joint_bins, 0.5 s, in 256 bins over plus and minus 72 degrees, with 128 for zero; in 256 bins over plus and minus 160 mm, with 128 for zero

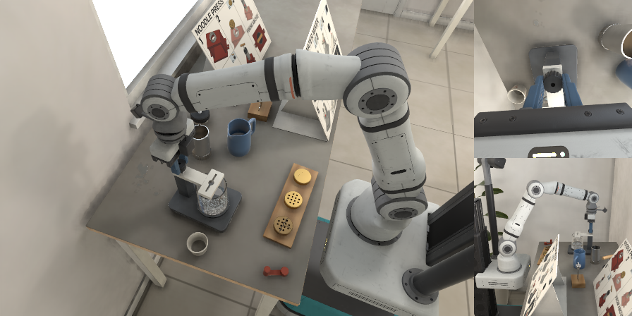R joints -17 24 83 0 73 -160, 596 163 163, 0 0 -100, -6 -100 0, 27. Torso joints 317. Base. Camera 312 505 794, 21 -54 -82, -93 -37 1

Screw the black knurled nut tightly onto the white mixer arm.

128 128 129 128 127 128 0 128 128 128 128
